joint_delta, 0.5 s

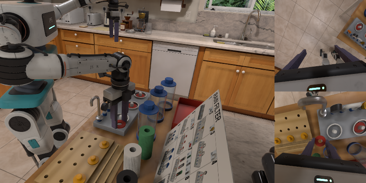R joints 78 65 -86 95 85 -84 -103, 461 -381 80, 0 1 -100, 74 68 0, 47. L joints 118 48 -101 97 -71 98 -120, 460 252 295, 0 0 -100, 21 -98 0, 128. Torso joints 401. Base. Camera 422 -960 536, 16 87 -47, 99 -15 5

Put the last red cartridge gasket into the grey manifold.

R492403507514478486605490 B500500500
